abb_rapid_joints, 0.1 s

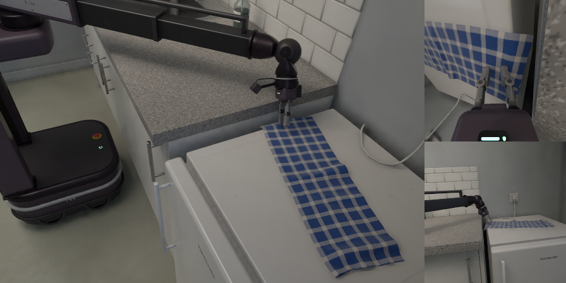R joints 50 273 273 -24 -78 -36, 683 -862 880, -17 -41 -90, 15 89 -44, 18. Torso joints 554. Camera 152 -1450 1473, 34 67 -66, 90 -43 3
MoveAbsJ [49.6,273.1,273.1,-23.8,-78.1,-36.2], vmax, fine, tool0;
g_MoveTo 17.5;
Set_torso [554.1];

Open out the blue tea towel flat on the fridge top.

MoveAbsJ [46.7,287.8,287.8,-29.9,-78.4,-31.4], vmax, fine, tool0;
